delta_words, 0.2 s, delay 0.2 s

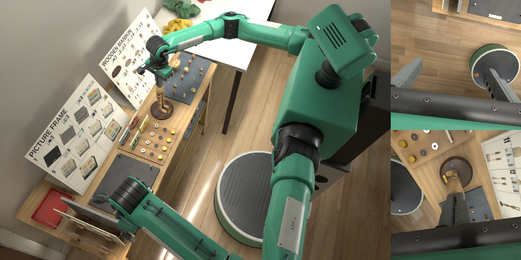R -115 1043 836, -3 100 -4, -80 0 60, 4. L -123 886 212, 0 100 0, 36 0 93, 110. Base. Camera 1252, 3 86 50, 100 -4 0

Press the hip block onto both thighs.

R right 1 down 4 tipaway 0 close 4 L right 0 tipaway 0 B500500500
